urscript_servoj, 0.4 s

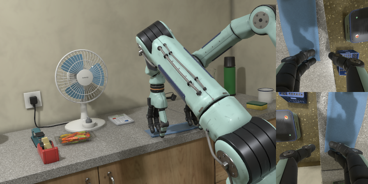R joints -32 47 -27 83 -19 64 2, 664 -102 36, 5 0 -100, 99 -12 5, 40, tips 0 -32 177, 15 30 178, -15 30 178. L joints -7 48 14 77 -55 74 7, 687 89 36, 6 -1 -100, -99 12 -6, 39, tips 0 32 177, 15 -30 178, -15 -30 178. Torso joints 448. Camera -394 722 457, 88 -44 -19, -46 -88 -7
servoj([-0.5542, 0.8171, -0.4669, 1.4556, -0.3295, 1.1145, 0.0391]) # right
rq_move(188) # right
set_thumb([0.000, -0.032, 0.177]) # right
set_index([0.015, 0.030, 0.178]) # right
set_middle([-0.015, 0.030, 0.178]) # right
servoj([-0.1273, 0.8394, 0.2443, 1.3491, -0.9607, 1.2940, 0.1225]) # left
rq_move(189) # left
set_thumb([0.000, 0.032, 0.177]) # left
set_index([0.015, -0.030, 0.178]) # left
set_middle([-0.015, -0.030, 0.178]) # left
set_torso([0.448])

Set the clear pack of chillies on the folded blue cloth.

servoj([-0.5637, 0.7943, -0.4720, 1.4373, -0.3502, 1.1648, 0.0222]) # right
rq_move(165) # right
set_thumb([0.000, -0.040, 0.177]) # right
set_index([0.015, 0.038, 0.178]) # right
set_middle([-0.015, 0.039, 0.178]) # right
servoj([-0.1231, 0.8044, 0.2421, 1.3501, -0.9352, 1.2998, 0.1764]) # left
rq_move(166) # left
set_thumb([0.000, 0.040, 0.177]) # left
set_index([0.015, -0.039, 0.178]) # left
set_middle([-0.015, -0.038, 0.178]) # left
